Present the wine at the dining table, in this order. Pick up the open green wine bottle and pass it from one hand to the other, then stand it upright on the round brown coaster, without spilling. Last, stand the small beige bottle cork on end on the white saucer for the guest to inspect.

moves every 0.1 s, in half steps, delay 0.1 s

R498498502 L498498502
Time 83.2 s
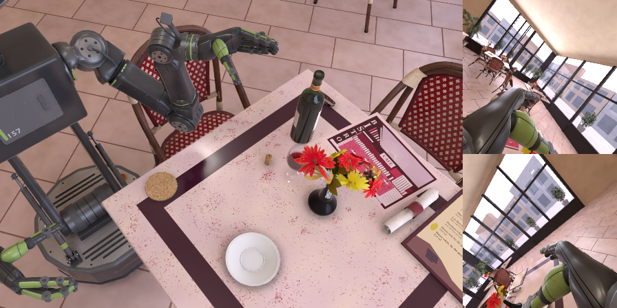C557 R431673308590510542542497409096t515488623i521606624m504606625r487607622l472604602e323724313 L522647407571512431430524433096t515512623i521394624m504394625r487393622l472396602e476724432

L503502505500498500500
L511510510500494502500
L525524522501488504500
L540536532501482506500
L550548542501480508500
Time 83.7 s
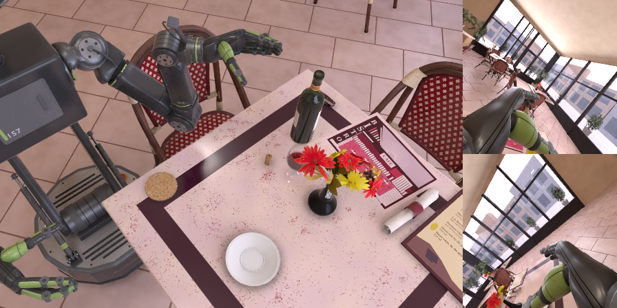C557 R431673308590511542542497409096t515488623i521606624m504606625r487607622l472604602e323724313 L528652412576514437436523427096t515512623i521394624m504394625r487393622l472396602e474727435

L556556549501480510500e481530534
L557560553502482512500
L557560555502486512500
L554562556502492512500
L552564558500496512500e480522540
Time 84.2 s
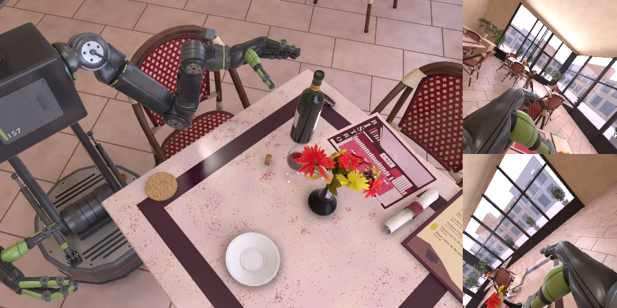C557 R431673308590511542542497409096t515488623i521606624m504606625r487607622l472604602e323724313 L545670426582524448444517419096t515512623i521394624m504394625r487393622l472396602e468735444

L550564560500500514500
L547564564502504514500
L545564565504512515500
L543564565504518515500
L537564564504522515500
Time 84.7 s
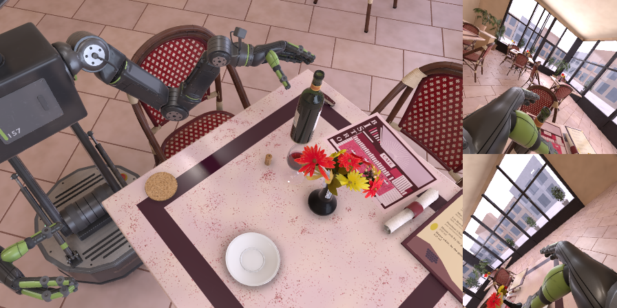C557 R431673308590511542542497409096t515488623i521606624m504606625r487607622l472604602e323724313 L558689443573536442435511424096t515512623i521394624m504394625r487393622l472396602e464738457

L531560561504526515500
L524552556504530513500
L517546547504530511500
L512540540504530511500
L509536534504532511500
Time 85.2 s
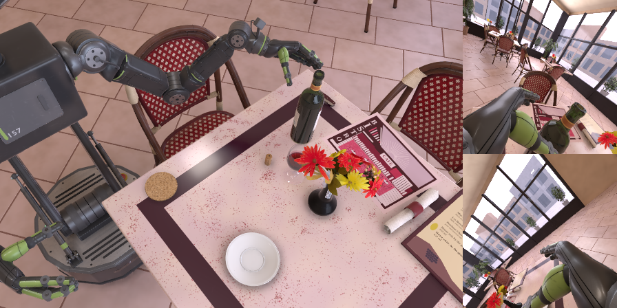C557 R431673309590511542542497409096t515488623i521606624m504606625r487607622l472604602e323724313 L564705457550546427416504446096t515512623i521394624m504394625r487393622l472396602e463735472

L508532529505534509500
L504530525505532507500
L502524516505528505500
L501520508504524503500
L500514502504516503500
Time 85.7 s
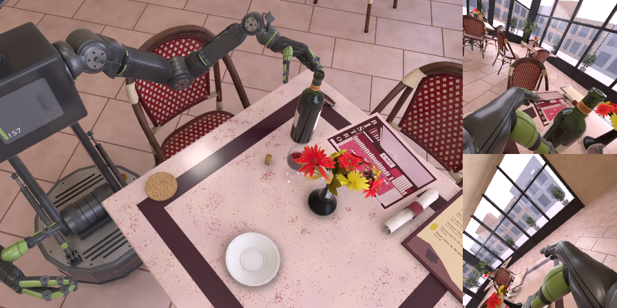C557 R431673309590511542542497409096t515488623i521606624m504606625r487607622l472604602e323724313 L565713462524552418404500472096t515512623i521394624m504394625r487393622l472396602e466728480

L501510494502510502500
L501506492502506500500
hold
hold
hold
hold
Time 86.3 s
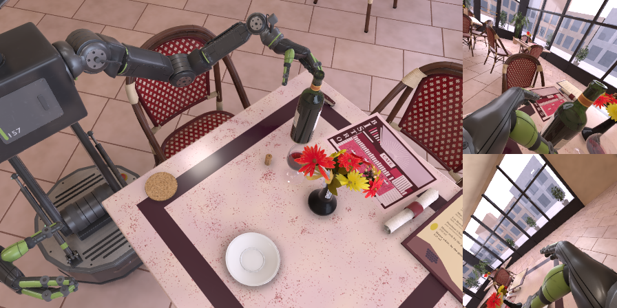C557 R431673308590511542542497409096t515488623i521606624m504606625r487607622l472604602e323724313 L565715461520553417403500477096t515512623i521394624m504394625r487393622l472396602e467727481

L496496499
hold
L496496499
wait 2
L498498498
L501506490
L505514479
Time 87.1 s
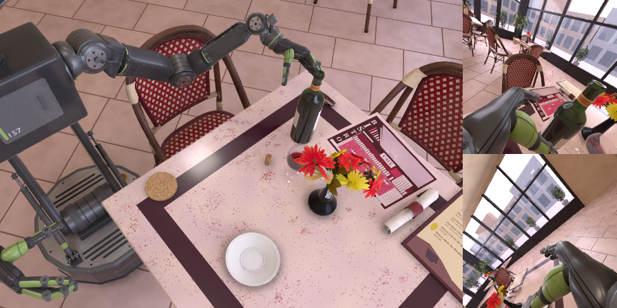C557 R431673309590511542542497409096t515488623i521606624m504606625r487607622l472604602e323724313 L565716461520553418403500477096t515512623i521394624m504394625r487393622l472396602e467727480

L510516459
L514514443
L515508436
L513502435
L512498443
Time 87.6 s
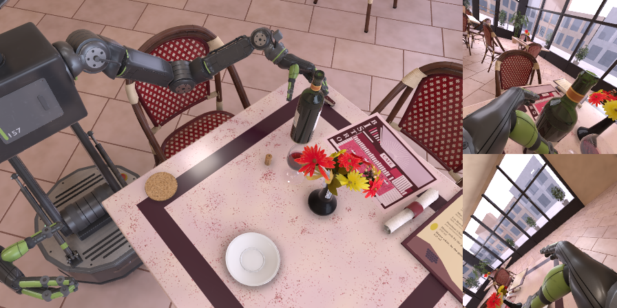C557 R431673308590511542542497409096t515488623i521606624m504606625r487607622l472604602e323724313 L569720446519553418403500477096t515512623i521394624m504394625r487393622l472396602e469729474

L509496455
L505496468
L503496478
L499496490
hold
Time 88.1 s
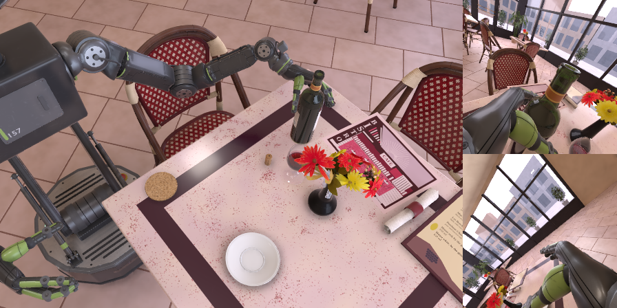C557 R431673308590511542542497409096t515488623i521606624m504606625r487607622l472604602e323724313 L571720438520553418403500477096t515512623i521394624m504394625r487393622l472396602e470729470

hold
L498496500
Lt500496501i500505501m500505500r500505500l500503502
hold
Li500507501m500505500r500505500l500503502
Lt500493500i500506500m500505500r500505500l500504502
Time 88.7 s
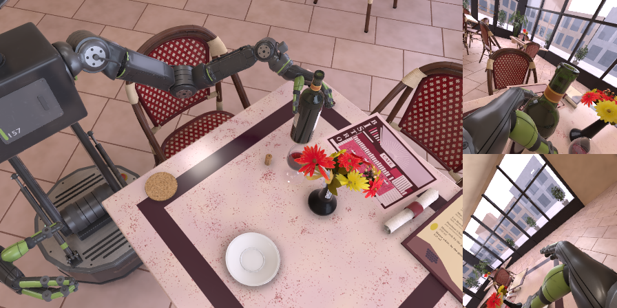C557 R431673308590511542542497409096t515488623i521606624m504606625r487607622l472604602e323724313 L571720437520553418403500477094t515508624i521400625m504399625r488398622l472399604e470729470

Li500505500m500505500r500505500
Lt500495500i500504500m500505500r500505500l500503501
Lt500494500i500505500m500505500r500505500
Lt500494500m500505500r500505500
Lt500494500i500504500m500505500r500505500l501509504
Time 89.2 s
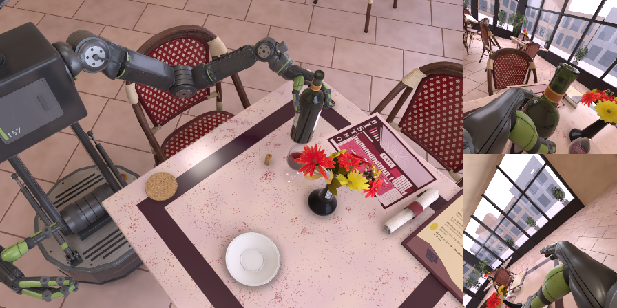C557 R431673308590511542542497409096t515488623i521606624m504606625r487607622l472604602e323724313 L571720437520553418403500477076t515498624i521409625m504407625r488406622l472403606e470729470

Lt500494500i500505500m500505500r500505500l501515504
Lt499500500m500505500r500505500l501513503
Li500505500m500505500r500505500l500506500
Lt500501500i500505500m500505500r500505500l500503499
Li500505500m500505500r500505500l500504500
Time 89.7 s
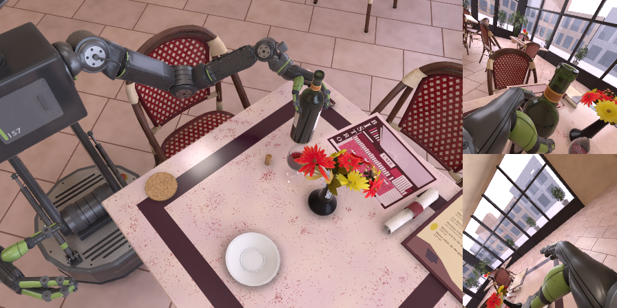C557 R431673308590511542542497409096t515488623i521606624m504606625r487607622l472604602e323724313 L571720437520553418403500477068t515498624i521416625m504414625r488414622l473418609e470729470

Li500505500m500505500r499500500l500505500
Li500505500m500499500r500499500l500506500
Li500505500m500499500l499500500
Lt500488501i500503500m500503500r500501500
Lt501471499i500511499m500508499r500503500l501500500
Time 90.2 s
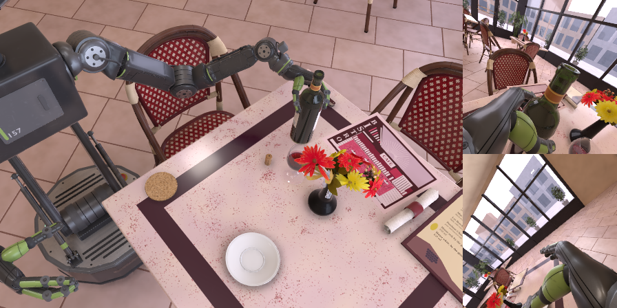C557 R431673308590511542542497409096t515488623i521606624m504606625r487607622l472604602e323724313 L571720437520553418403500477065t515498624i521420626m504416625r488414622l472420609e470729470

Lt502457493i500520496m500512498r500505500l501503500
Lt503455491i499523495m500513497r500506500l501504500
L494488501500502500500t503456490i499525494m500515497
L486478498500504500500r501507500l500505500
L475460494498506500500t503457491
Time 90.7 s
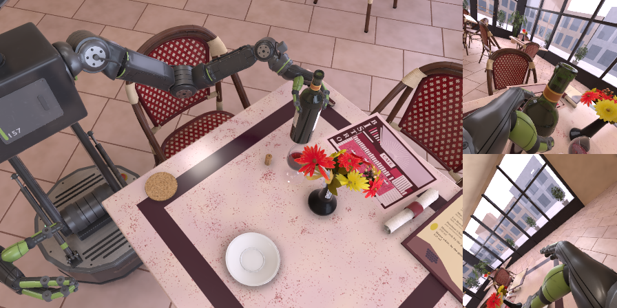C557 R432673308590511542542497409096t515488623i521606624m504606625r487607622l472604602e323724313 L570719437518554418402500478060t515493624i520420625m504416625r487414622l472420609e470729470

R498498502 L463442491498508500500l502505500
R501504504500498502500 L448430484500510498500
R511510510497496504500 L437426477502512498500e499492518
R520514515497494506500 L432430468502514500500
R526516518497492508500 L433438462502516500500
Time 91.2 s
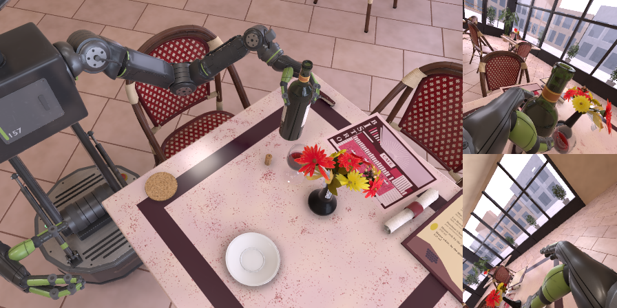C557 R435675311589514544545497411096t515488623i521606624m504606625r487607622l472604602e326724313 L557704431511554416401500488060t515494624i520420625m504417625r487415622l472421609e469729474

R530518518497492508500 L432446456500516500500
R529522520495492507500 L432448454500514500500
R531524523495492509500 L431452447502516500500
R533524525495492509500 L431456444502516500500
R537526524495492509500 L434460442500514500500
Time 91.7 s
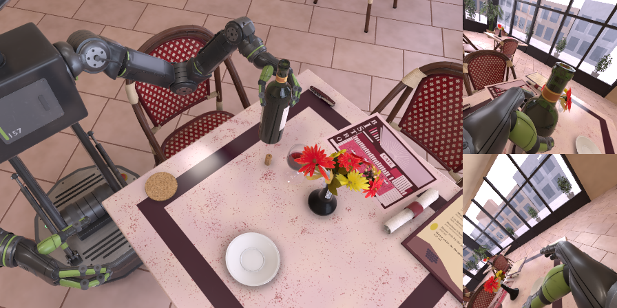C557 R444682316583523550552498415096t515488623i521606624m504606625r487607622l472604602e333723312 L538693417498555416400500502060t515494624i520420625m504417625r487415622l472421609e470728473

R537526526495490509500 L434464440500514500500
R537526526495490509500 L437470436502514500500
R537526526495490509500 L437474434502514498500
R537526526493490509500 L439478432502512498500
R535526525493490509500 L441482431502512500500
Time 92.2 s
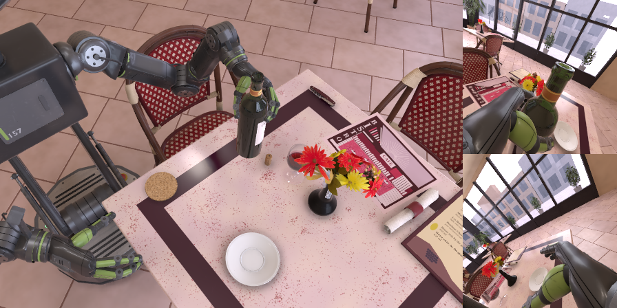C557 R456691323576533556560498420096t515488623i521606624m504606625r487607622l472604602e342721312 L521687399489556418401500514060t515494624i520420625m504417625r487415622l472421609e473727468

R537528526493490509500 L442484429500512500500
R537528526493492509500 L442488427500512500500
R535528525493492509500 L446492425502512500500
R533526525493490509500 L448494424502510500500
R535526525493490509500 L451498422500510498500
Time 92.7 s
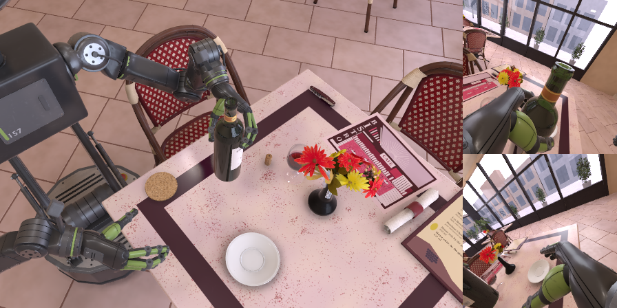C557 R466700330567544560568499426096t515488623i521606624m504606625r487607622l472604602e352719314 L506687378480556420403500524060t515494624i520420625m504417625r487415622l472421609e476725460

R533526523493492507500e538498514 L452502424500510498500
R531524523493492507500 L454504427502508500500
R527522522495494507500 L460504429502506500500t502456491i500524495r500506499l503505500e498506443
R524518518495494505500 L467504439500506498500e493508450
R518516515495494503500 L473504452500506498500e495506463
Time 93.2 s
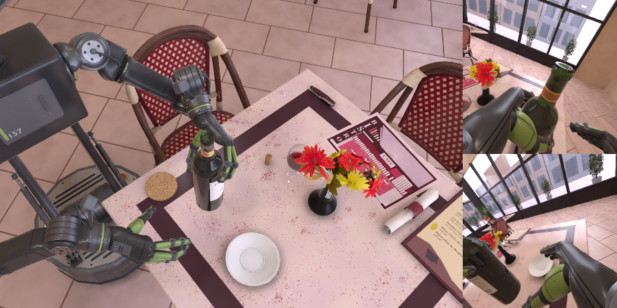C557 R475707336559552562573500432096t515488623i521606624m504606625r487607622l472604602e360717317 L495690358474557422405500532060t515494624i520420625m504417625r487415622l472421609e476726446

R510508512496496501500 L483502467e500502476
R505504507 L489498480
L491494493
hold
hold
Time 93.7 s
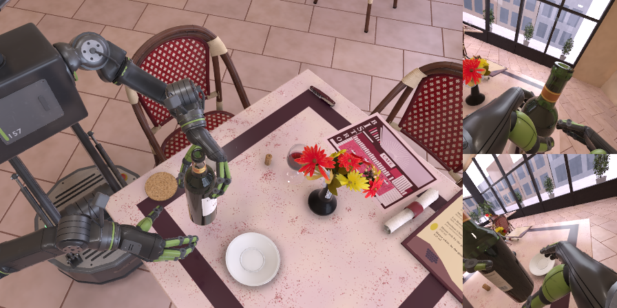C557 R477709337557553563574500433096t515488623i521606624m504606625r487607622l472604602e362717318 L492691353473557422406500533060t515494624i520420625m504417625r487415622l472421609e475727442

R496496501500500502500 L498492502
L498492502502502500500
hold
hold
hold
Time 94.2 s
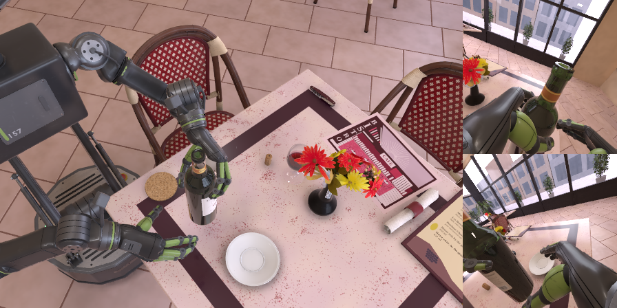C557 R477709337556554563574500433096t515488623i521606624m504606625r487607622l472604602e363717317 L492691353472557423406500534060t515494624i520420625m504417625r487415622l472421609e475727442

hold
R496496501
R494494501 L495492503
hold
hold
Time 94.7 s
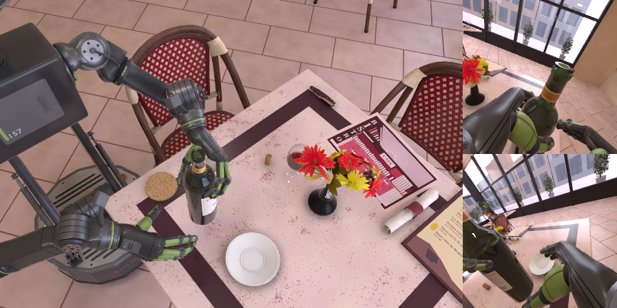C557 R477709337556554563574500433096t515488623i521606624m504606625r487607622l472604602e362717317 L492691353472557423406500534060t515494624i520420625m504417625r487415622l472421609e475727442

R498498502
R503504510500500498500
R511510524
R525510538
R535508548
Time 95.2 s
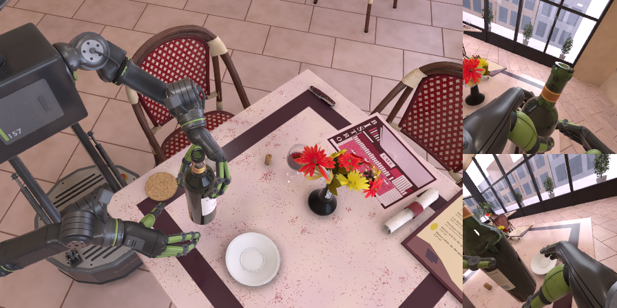C557 R481711342557553563574500433096t515488623i521606624m504606625r487607622l472604602e365718320 L492691353472557423406500534060t515494624i520420625m504417625r487415622l472421609e475727442

R541504554
R539500552
R534496545e536482517
R527496536e531478511 Lt501456491r501507499l502504500
R519496525
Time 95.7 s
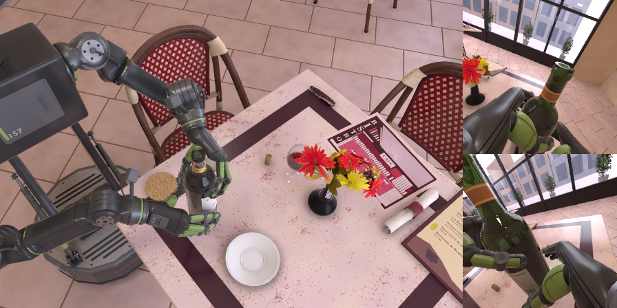C557 R492712355557553563574500433096t515488623i521606624m504606625r487607622l472604602e376715326 L492691353472557423406500534060t515494624i520420625m504417625r487415622l472421609e475727442

R512496518
hold
hold
hold
hold
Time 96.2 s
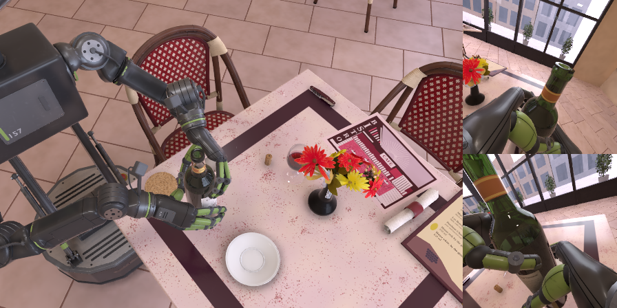C557 R494712357557553563574500433096t515488623i521606624m504606625r487607622l472604602e378715327 L492691353472557423406500534060t514494624i520420625m504417625r487415622l472421609e475727442

R498498502t500505501i500495501m500495500r500495500l500497502
hold
Rt500505501i500493501m500495500r500495500l500497502
Rt500506500i500494500m500495500r500495500l500496502
Rt500506500m500495500r500495500
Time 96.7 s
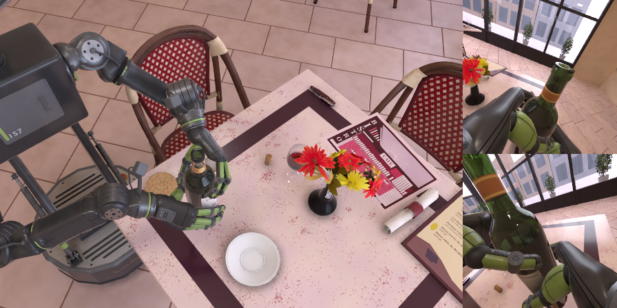C557 R494712357557553563574500433089t515495624i521597626m504600625r488600622l472600605e378715327 L492691353472557423406500534060t514494624i520420625m504417625r487415622l472421609e475727442

Rt500505500i500496500m500495500r500495500l500497501
Rt500505500i500495500m500495500r500495500
Rt500506500i500495500m500495500r500495500
Rt500506500i500496500m500495500r500495500l501491504
Rt500505500i500495500m500495500r500495500l501485504
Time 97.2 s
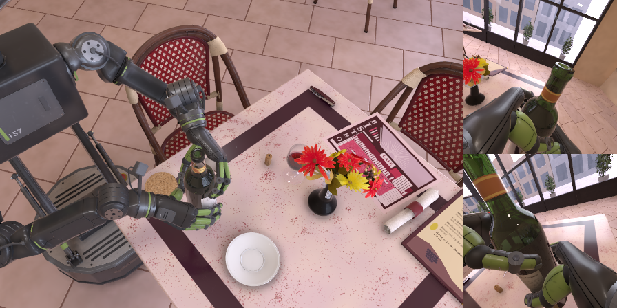C557 R494712357557553563574500433072t515504624i521590625m504592625r488592622l472596606e378715327 L492691353472557423406500534060t514494624i520420625m504417625r487415622l472421609e475727442

Rt500505500i500495500m500495500r500495500l501487503
Rt500501500i500495500m500495500r500495500l500495500
Ri500495500m500495500r500499500l500497499
Rt500501500i501500500m499500500l500499500
Rt500518500i500494500m500497500r500498500l500501500
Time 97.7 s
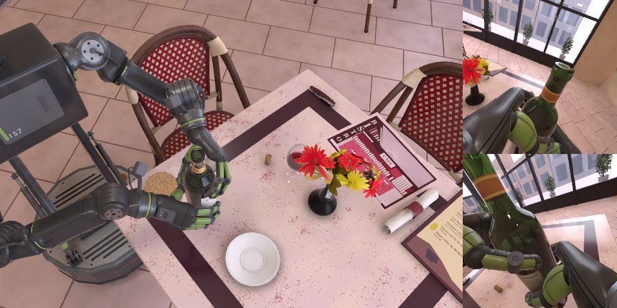C557 R494712357557553563574500433067t515504624i521584625m504587625r488588622l473582609e378715327 L492691353472557423406500534060t514494624i520420625m503417625r487415621l472421609e475727442

Rt502535495i499485499m500493499r500496500
Rt503546490i499478497m501488498r500494500
Rt503543490i499478497m501487498r500493500
Rt503543489i499476496m501485498l500498500
Lt503457491l502505501
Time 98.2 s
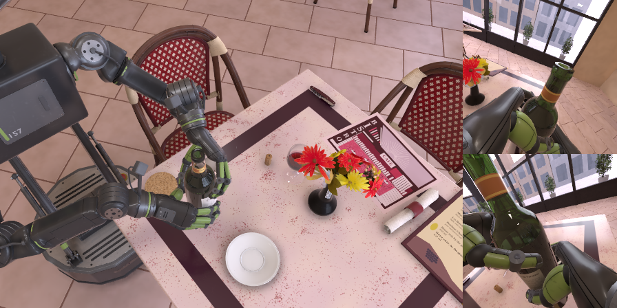C557 R494712357557553562574500433061t516510624i521583625m504588625r487588622l473583609e378715327 L492691353472557423406500534060t514494624i520420625m503417625r487415621l472421609e475727442

Rr501492500l500497500
L496496501t502467495i500518497m501511498r501505500l501504500
L495496503t500488500i500506500m500504500r500502500l501501500
L497496506t499501500i500499500m500499500r500499500l500499499
Lt500503500i500497500m500497500r500497500l500497500
